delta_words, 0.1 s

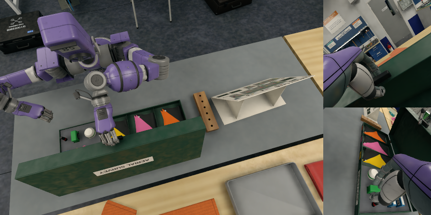R -587 810 293, 0 100 0, 99 0 -17, 18, tips 15 30 124, 21 63 125, 4 63 125, -13 63 122. L -215 674 148, 11 92 -39, -24 40 88, 25, tips 15 -27 124, 21 -67 125, 4 -66 125, -13 -67 121. Base. Camera 1022, -2 93 38, 100 2 0

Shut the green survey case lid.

R right 0 open 1t500499500i500501501r500499500 L right 6 near 8 tipaway 0 close 1t500500500i500500501m500500501r500501499 B491497500
